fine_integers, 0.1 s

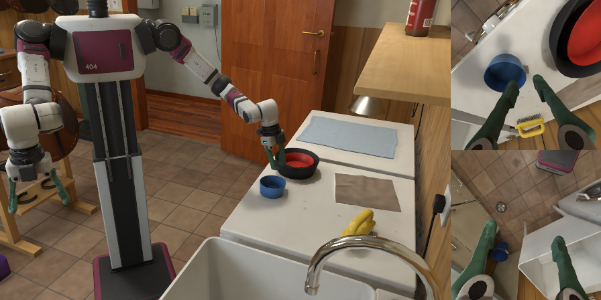R 562 -212 1090, 0 0 -100, 0 100 0, 100. L 354 547 950, 20 18 -96, -42 91 9, 28. Camera 1388 -48 1594, -84 31 -45, 35 94 1
56250,-21214,109023,-8,-31409,18,10000,35391,54686,94980,-6035,28338,2047,2791

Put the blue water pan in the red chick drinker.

56226,-21176,109046,-1,-31414,4,10000,37905,50437,94578,-5514,28885,1479,2791
